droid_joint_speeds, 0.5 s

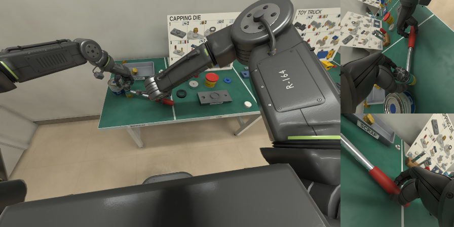R joints 109 8 -128 104 65 -70 125, 514 -20 31, 0 0 -100, 94 -35 1, 23, tips 13 21 104, 20 56 105, 5 57 106, -9 36 47, -18 35 42. L joints 102 41 -110 87 111 -51 -34, 577 153 96, 5 17 -98, -34 93 14, 27, tips 12 -12 105, 12 -67 105, 5 -36 63, -9 -34 55, -18 -33 50. Torso joints 584. Base. Camera 123 -8 492, 54 -7 -84, -13 -99 0

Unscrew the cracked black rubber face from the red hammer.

[0.04, 0.02, 0.02, 0.02, 0.03, -0.01, -0.02, 0.90, 0.000, 0.000, 0.000, 0.000, 0.000, 0.000, 0.000, 0.000, 0.000, 0.000, 0.000, 0.000, 0.000, 0.000, 0.000, -0.02, -0.27, 0.01, -0.50, 0.35, -0.60, -0.96, 0.66, 0.000, 0.000, 0.000, 0.000, 0.000, 0.000, 0.000, 0.000, 0.000, 0.000, 0.000, 0.000, 0.000, 0.000, 0.000, -0.016, 0.000, 0.000, 0.000]
